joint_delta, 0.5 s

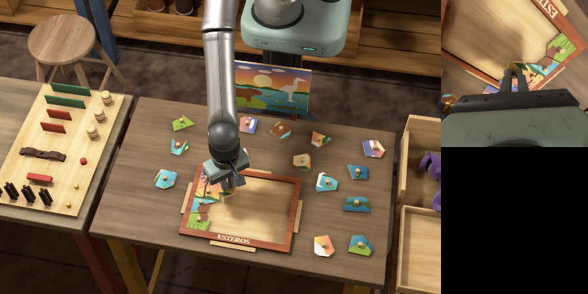R joints 18 54 25 80 -26 51 -28, 653 -26 60, 0 0 -100, 67 -74 0, 11. Torso joints 587. Base. Camera 1502 222 1480, -55 -17 -81, -22 97 -5

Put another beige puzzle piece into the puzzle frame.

R492519493496491481499497 B500500500
